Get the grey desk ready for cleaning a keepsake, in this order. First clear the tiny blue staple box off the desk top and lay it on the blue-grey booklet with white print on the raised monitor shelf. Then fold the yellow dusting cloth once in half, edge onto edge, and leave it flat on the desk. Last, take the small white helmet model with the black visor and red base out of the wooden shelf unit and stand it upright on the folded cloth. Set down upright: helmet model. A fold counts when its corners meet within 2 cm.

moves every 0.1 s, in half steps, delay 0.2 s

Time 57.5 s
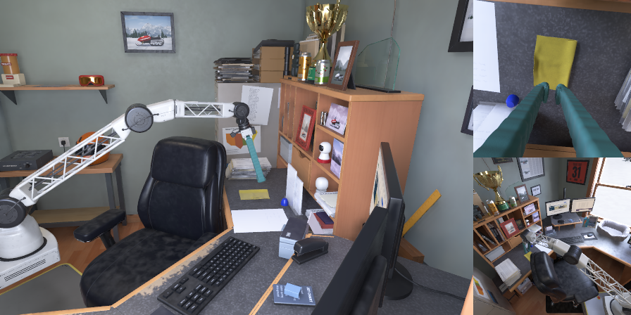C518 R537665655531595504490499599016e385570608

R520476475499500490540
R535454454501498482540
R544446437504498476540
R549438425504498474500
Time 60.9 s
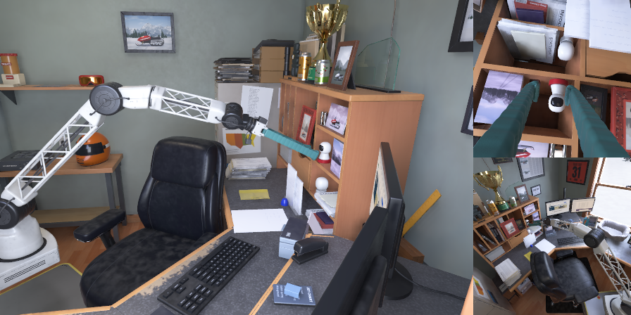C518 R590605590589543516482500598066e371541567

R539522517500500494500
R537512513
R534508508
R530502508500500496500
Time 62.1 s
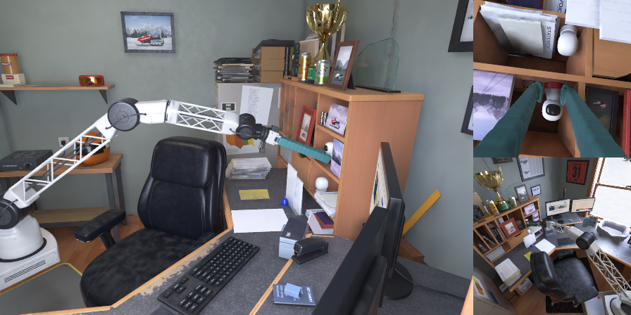C518 R608611594591538516483500599044e386559569

R522504496
R516504497
hold
hold
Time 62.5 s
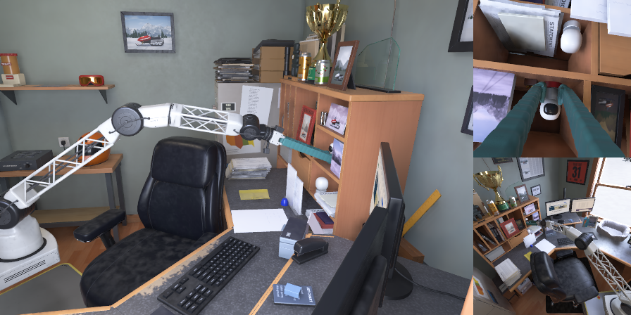C518 R612611593591538516482500598028e389563568

hold
hold
R502502502
hold
hold
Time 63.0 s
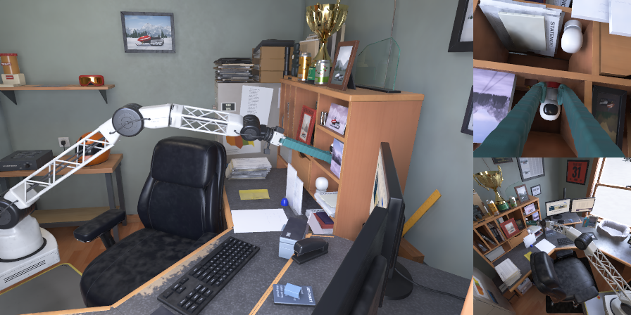C518 R612611593591537516483500598028e389563569

hold
R490494499500500502538
R476484496
R476466492
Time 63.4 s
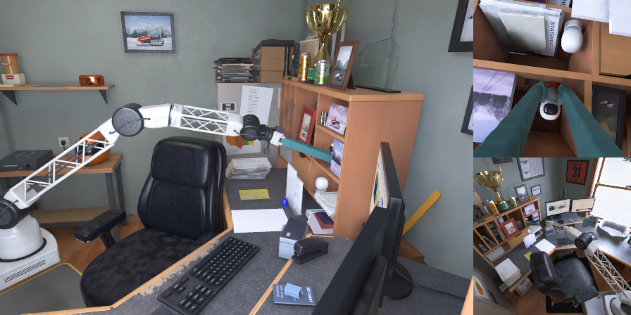C518 R612611593591537516483500598028e388562568

R489464491
R497470492498500504500
R500478496
R502488500
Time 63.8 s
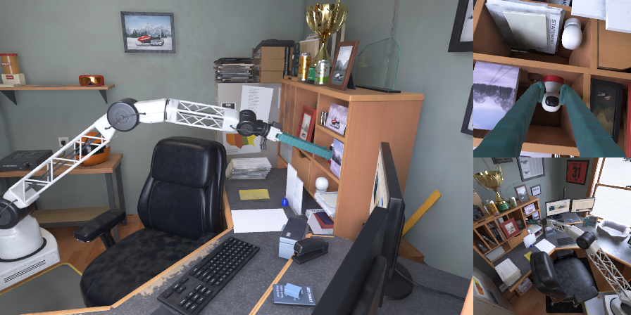C518 R607604591591538516483500598048e385557567

hold
hold
R506506500500494498500
R508504499500486498500
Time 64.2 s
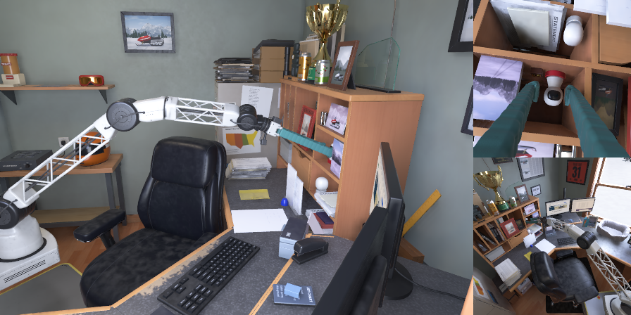C518 R607601590591539516483500598066e385557567

R512504497502478498500
R514500501502472496500
R516500503502470496500
R520498503502472496500
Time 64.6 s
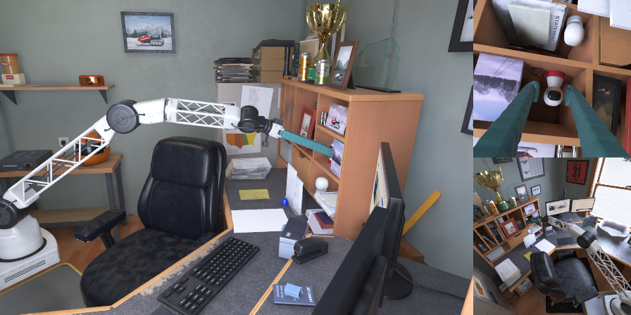C518 R608602590589538526472500596066e388562560

R529502512502480494500
R539506519502488494500
R539504523504494494500
R539506519
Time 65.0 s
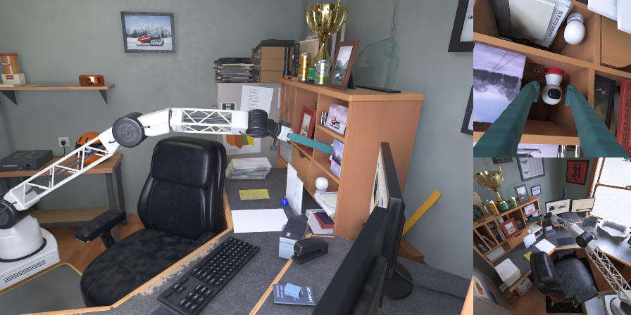C518 R613601591584536539458500591066e398577554

R535502518502500494500
R531508518
R521502511
hold
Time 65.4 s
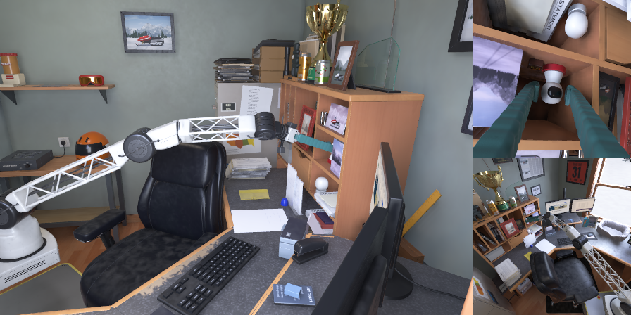C518 R619602594585534541456500590066e405591556

hold
R504502500502500498481
hold
hold
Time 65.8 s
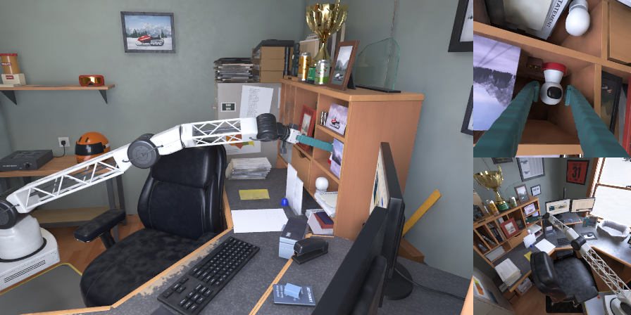C518 R620601595585533541456500590066e406593556

hold
hold
hold
hold
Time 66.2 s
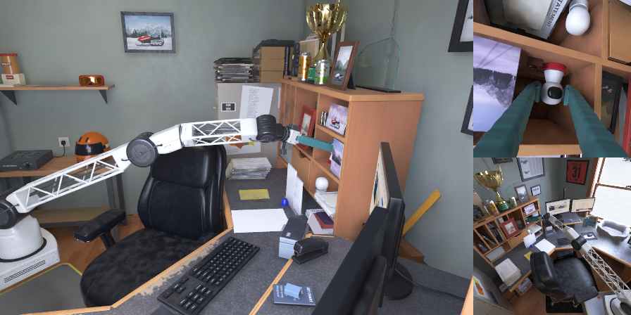C518 R621601595585532541456500590053e406592555

R504502502500500500492
hold
hold
hold
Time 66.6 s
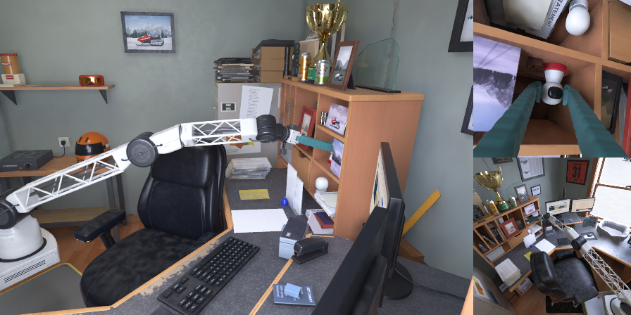C518 R621601595585532541457500590052e406592555

hold
hold
R504502500
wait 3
R496496498
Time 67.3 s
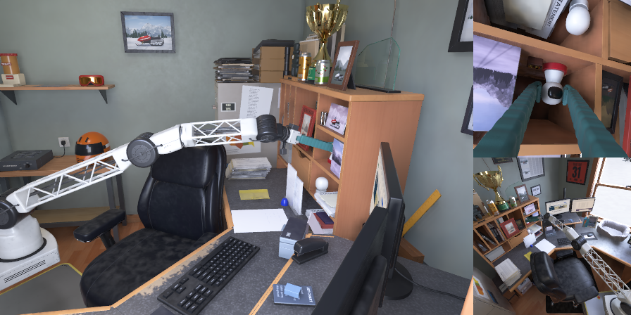C518 R621601595585532541457500590052e406593555

R484486493498500502500
R467478486498500504500
R455480481498500506500
R448480474495500508500
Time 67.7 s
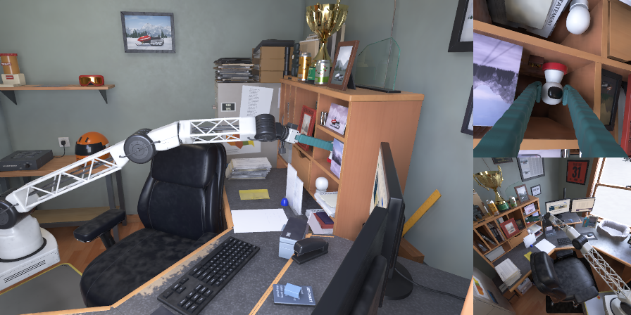C518 R616598592585532541456500590052e402584554

R444484474
R436490471495500510500
R430494467495500510500
R422500465495498510500
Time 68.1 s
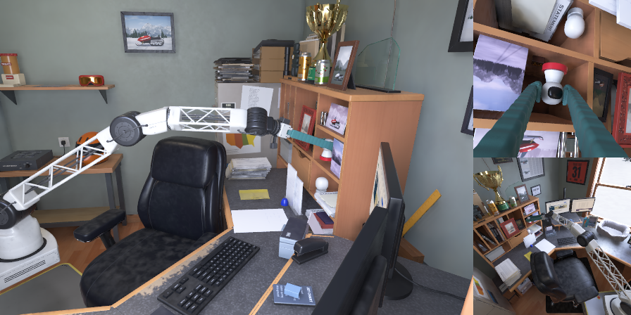C518 R606594587584535541457500590052e390564552

R418504466495498510500
R413512480495496510500
R414520502495492510500
R419536537498488506500
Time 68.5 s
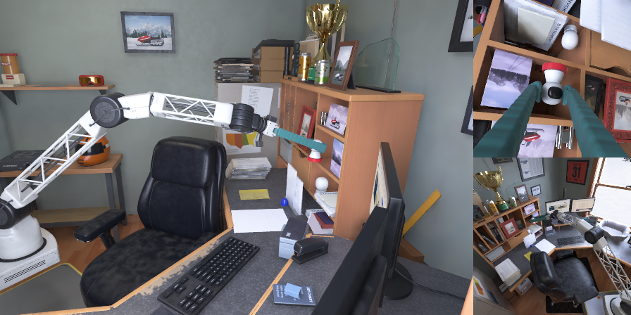C518 R588594580583539540456500590052e375545549

R427546565498484504500
R434552582500482502500
R438550584500480500500
R438550584502478500500
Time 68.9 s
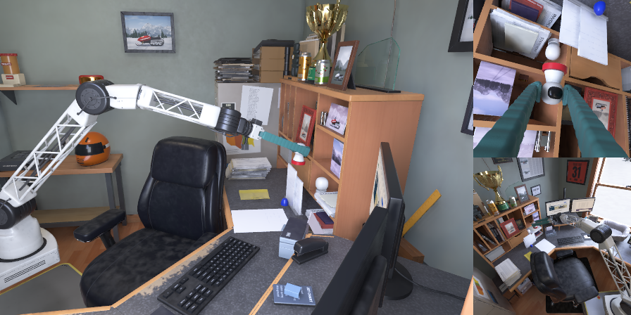C518 R572602591578540547448500586052e365535551

R438550586502478500500
R438552586502480500500
R438552586502480500500
R438552584502480498500
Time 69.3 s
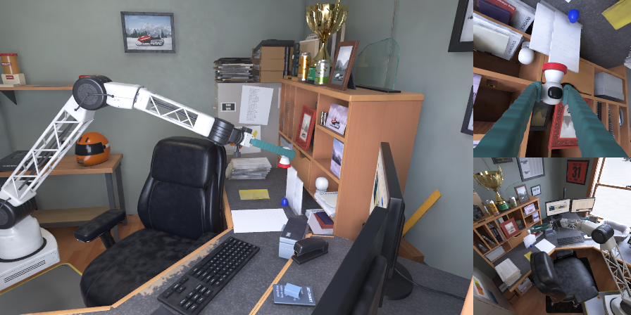C518 R557614611571538559436500577052e362532554

R438550584502480498500
R438550586502480500500
R438550584502480500500
R438552582502480500500
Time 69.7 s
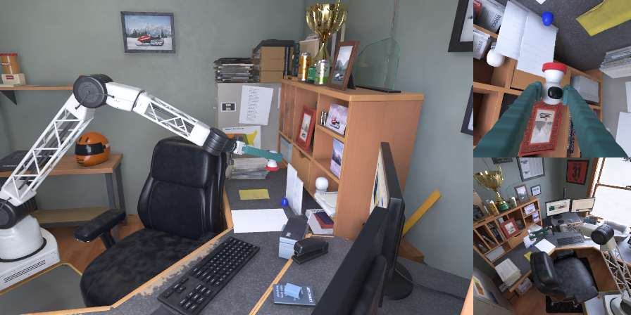C518 R544623628564536568427500569052e361532558

R438554584502478500500
R442560582502480500500
R451572573502482498500
R464590560502486498500
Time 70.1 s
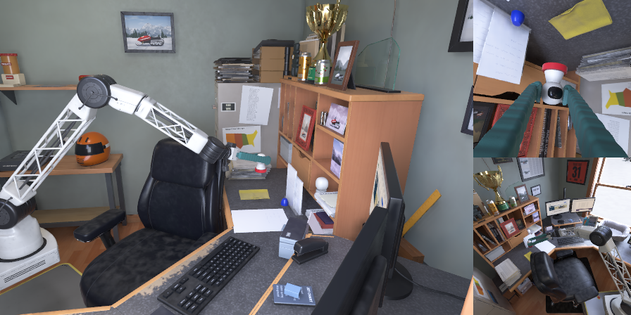C518 R531635645555534576419500559052e363533562

R481602545504488500500
R496600526
R507592511
R510572505
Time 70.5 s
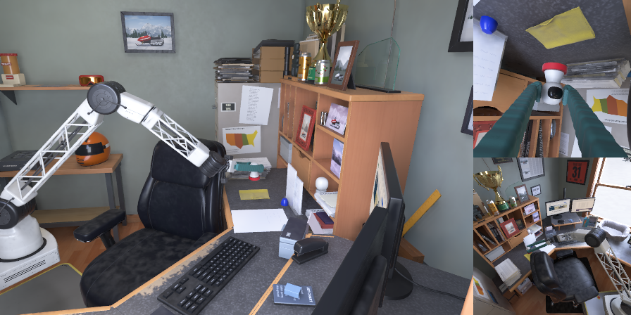C518 R527654653551532580415500553052e372542565

R508552503
R504526500498500500500
R502510500
R502504502498500502500
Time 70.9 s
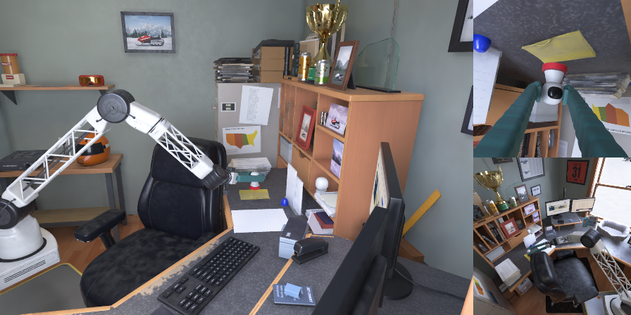C518 R528663653550532580415500553052e378548565

R502504502
hold
hold
hold
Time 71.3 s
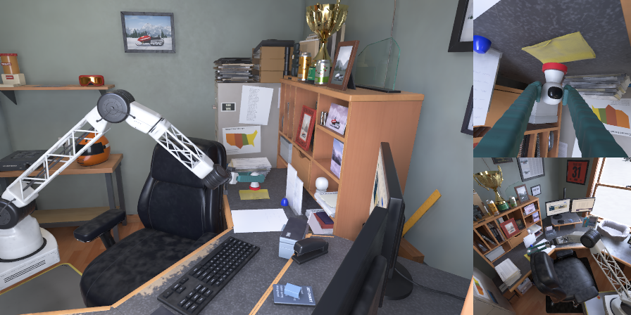C518 R528663654550533580415500553052e377548565

hold
R500504500
hold
R500504500
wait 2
R502520502
R502534502
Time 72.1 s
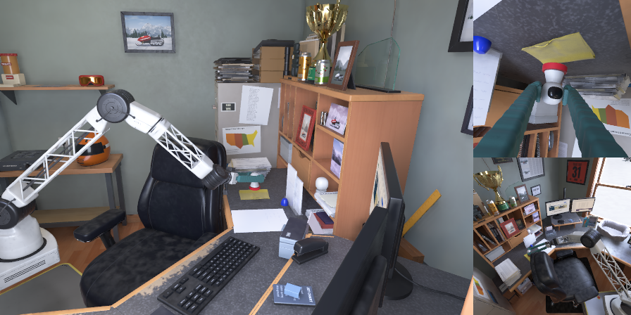C518 R528663653550533580415500553052e377548565

R502540500
R500534500
R500528500
R502522502
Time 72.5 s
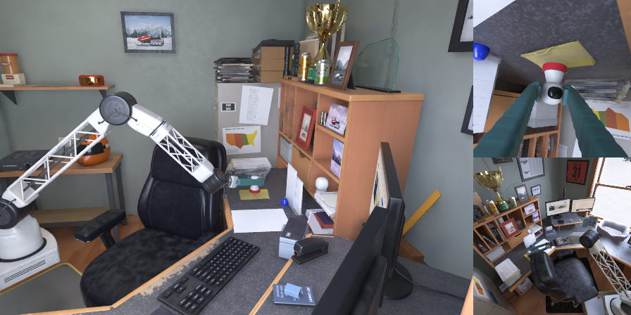C518 R528670653550533580415500553052e380551565

R502518500
R502516502
R500512500
hold
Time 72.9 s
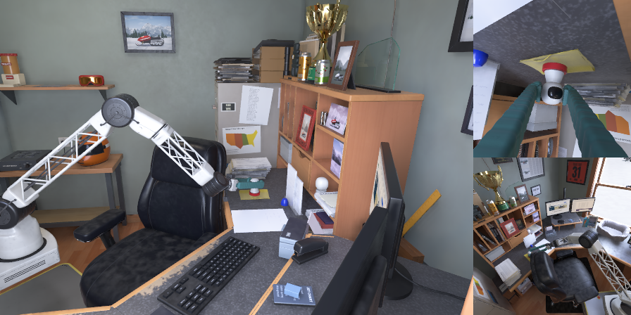C518 R528672653550533580415500553052e381553565

hold
R502504502
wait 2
R502504500500500500526
hold
